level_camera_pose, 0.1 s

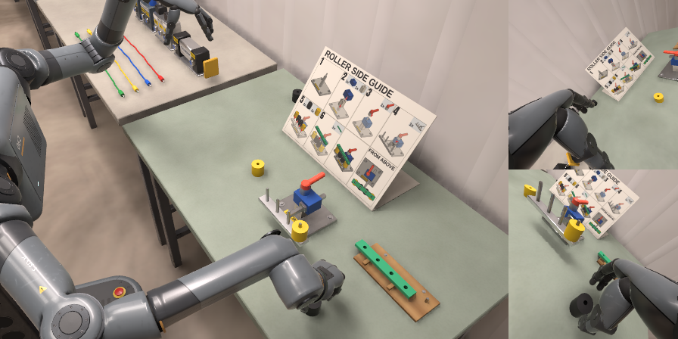R 130 832 469, 0 100 0, 68 0 73, 58, tips 16 9 124, 27 84 125, 6 84 124, -13 40 67. L -184 554 1097, 0 100 0, -95 0 -30, 96, tips 17 13 122, 29 -106 123, 6 -107 125, -18 -107 121. Base. Camera 892, 0 70 72, 100 0 0
R533708367500600500568500573058t500500500i500500500m500500500r500500500 L454638524500600500405500470096t500500500i500500500m500500500r500500500 B500500500

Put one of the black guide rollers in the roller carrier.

R532711367500600500568500573054t500503500i500499500m500499500r500501499
